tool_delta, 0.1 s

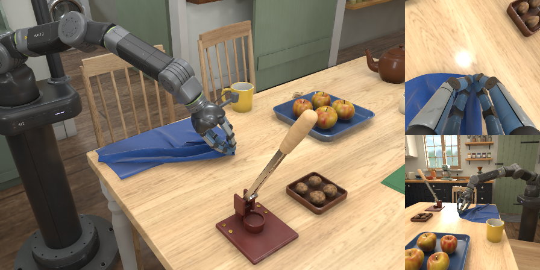R 55 560 869, 54 84 -7, -58 31 -75, 2, tips 0 -7 148, 9 0 149, 2 11 151, -9 -1 151. Camera 603, -2 51 86, 100 4 0

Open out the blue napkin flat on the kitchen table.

R500498497500500500498t500506497i488500497m498488493r513500495
